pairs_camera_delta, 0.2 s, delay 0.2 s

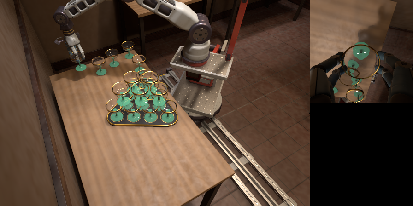R -475 -289 1301, 2 67 75, -65 -56 52, 72, tips 18 -46 147, 18 42 147, -18 41 147, -18 -44 147. Base. Camera 927, -2 -67 -75

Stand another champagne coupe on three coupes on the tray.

position x=+40 y=-36 z=-63 rotation rx=-0.1 ry=-3.3 rz=-4.1 grip=-15 thumb thumb_x=+0 thumb_y=+6 thumb_z=+0 index index_x=+0 index_y=-12 index_z=-1 middle middle_x=+0 middle_y=-12 middle_z=-1 ring ring_x=+0 ring_y=+16 ring_z=-1
